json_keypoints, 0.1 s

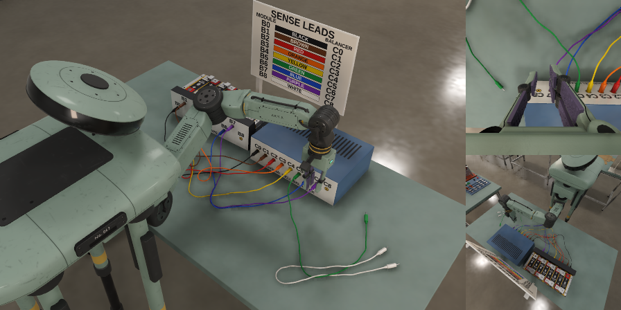R 645 -287 129, 0 0 -100, -2 100 0, 22. Base. Camera -272 -753 1138, 56 49 -67, 66 -75 0
{"arm": {"points": [644.5, -286.6, 248.6, 645.0, -308.1, 128.7, 644.1, -265.9, 128.5]}, "base": [0.0, 0.0, 0.000]}

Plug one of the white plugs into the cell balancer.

{"arm": {"points": [644.6, -286.1, 248.7, 645.1, -307.6, 128.8, 644.2, -265.5, 128.6]}, "base": [0.0, -27.7, 0.000]}
